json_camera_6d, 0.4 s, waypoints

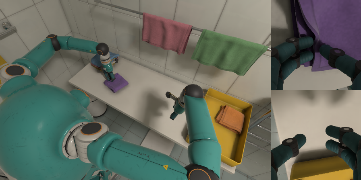R 198 106 769, -4 39 92, 55 -76 34, 28, tips 0 -23 146, 12 22 147, -12 22 147. L -165 -73 1036, 8 66 74, 61 56 -57, 8, tips 0 14 143, 12 -12 145, -12 -11 145. Base. Camera 1667, -2 -61 -79
{"right": {"position": [0.198, 0.106, 0.769], "rotation": [-0.833, -0.520, 0.187, 0.552, -0.759, 0.345], "gripper": 0.028, "thumb": [0.000, -0.023, 0.146], "index": [0.012, 0.022, 0.147], "middle": [-0.012, 0.022, 0.147]}, "left": {"position": [-0.165, -0.073, 1.036], "rotation": [0.792, -0.497, 0.356, 0.605, 0.558, -0.568], "gripper": 0.008, "thumb": [0.000, 0.014, 0.143], "index": [0.012, -0.012, 0.145], "middle": [-0.012, -0.011, 0.145]}, "base": [0.000, 0.000, 0.000]}

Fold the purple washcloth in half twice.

{"right": {"position": [0.199, 0.106, 0.769], "rotation": [-0.833, -0.520, 0.187, 0.552, -0.759, 0.345], "gripper": 0.028, "thumb": [0.000, -0.023, 0.146], "index": [0.012, 0.022, 0.147], "middle": [-0.012, 0.022, 0.146]}, "left": {"position": [-0.166, -0.074, 1.036], "rotation": [0.792, -0.497, 0.356, 0.605, 0.558, -0.568], "gripper": 0.020, "thumb": [0.000, 0.019, 0.146], "index": [0.012, -0.018, 0.147], "middle": [-0.012, -0.019, 0.147]}, "base": [0.000, 0.000, 0.000]}
